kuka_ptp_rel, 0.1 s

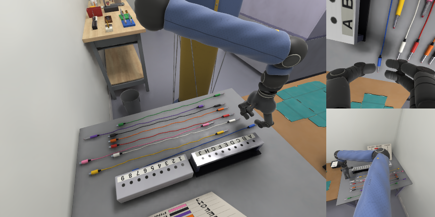R joints 84 -2 -104 86 -70 0 -39, 641 274 71, -9 11 -99, -79 -61 0, 21, tips 0 -23 159, 15 21 160, -15 21 160. Torso joints 794. Base. Camera 1154 -40 652, -66 -17 -73, -19 98 -5

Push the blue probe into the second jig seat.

PTP_REL {A1 -0.69, A2 0.11, A3 -0.09, A4 -0.33, A5 0.54, A6 -0.54, A7 0.70}
GRIP(21.5)
